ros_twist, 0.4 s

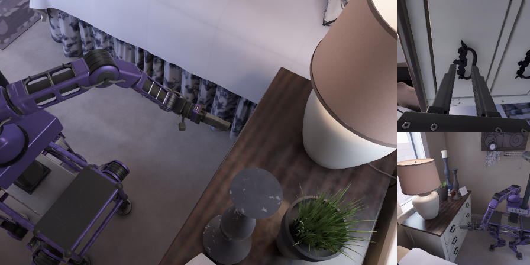R 559 520 91, 98 17 -13, -13 0 -99, 27. Camera 750 -117 1221, -21 43 -88, 86 51 5

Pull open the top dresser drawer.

twist: {linear: {x: 0.011, y: 0.056, z: -0.061}, angular: {x: -0.04, y: -0.08, z: 0.24}}
gripper: {position: 0.027}
